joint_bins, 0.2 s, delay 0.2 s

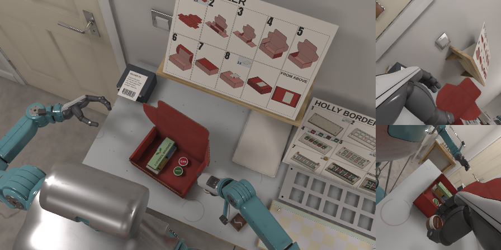R joints 43 66 -56 135 73 -56 -22, 331 -171 961, 11 -3 -99, 17 99 -1, 26, tips 15 27 124, 22 69 125, 4 67 125. L joints -15 49 8 104 143 -51 -6, 382 263 1041, -6 -100 -1, -100 6 0, 60, tips 15 -10 124, 21 -84 125, 4 -84 125. Torso joints 360. Base. Camera 9 -245 2281, 35 17 -92, 44 -90 0

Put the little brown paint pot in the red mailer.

132 93 118 123 103 109 150 30 128 128 128 128 128 128 128 128 128 128 128 128 128 128 128 128 161 128 128 128 128 128 128 128 128 128 128 128 128 128
